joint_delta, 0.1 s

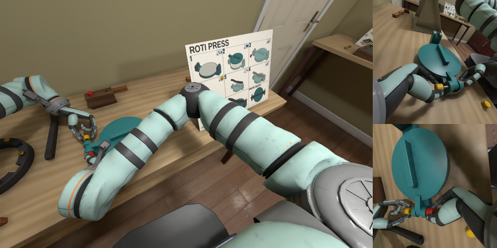R joints 94 11 -86 112 71 -113 -63, 415 141 37, 82 54 -18, 2 -34 -94, 5, tips 11 28 104, 13 52 105, 5 37 53. L joints 93 41 -99 47 -65 120 105, 497 156 35, -87 3 -49, -16 93 34, 4, tips 12 -28 104, 13 -51 104, 5 -38 53. Torso joints 205. Base. Camera 159 -31 438, 54 -29 -79, -39 -92 7

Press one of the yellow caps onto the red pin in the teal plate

R499502500502498500500495t503515495i502485495m500500501 L500499500499500501500496t501487495i502512496m500500500 B500500500
